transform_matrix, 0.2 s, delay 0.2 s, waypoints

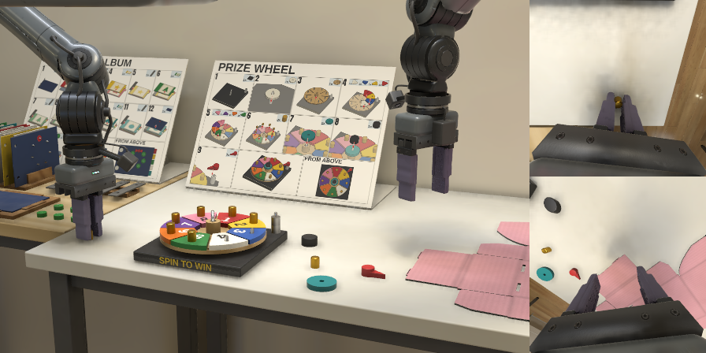R 381 -322 112, 0 0 -100, 86 -52 0, 66. L 240 227 16, 0 0 -100, -98 18 0, 15. Base. Camera -765 -542 421, 89 39 -24, 40 -92 -1
right matrix: 0.517 0.856 0.001 0.381 0.856 -0.517 -0.004 -0.322 -0.003 0.003 -1.000 0.112; gripper: 0.066
left matrix: -0.177 -0.984 -0.001 0.240 -0.984 0.177 0.003 0.227 -0.002 0.001 -1.000 0.016; gripper: 0.015
base: 0.000 0.000 0.000

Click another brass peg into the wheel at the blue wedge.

right matrix: 0.517 0.856 0.001 0.381 0.856 -0.517 -0.004 -0.321 -0.003 0.003 -1.000 0.112
left matrix: -0.181 -0.983 -0.001 0.239 -0.983 0.181 0.002 0.223 -0.002 0.001 -1.000 0.024; gripper: 0.000
base: 0.001 0.000 0.000
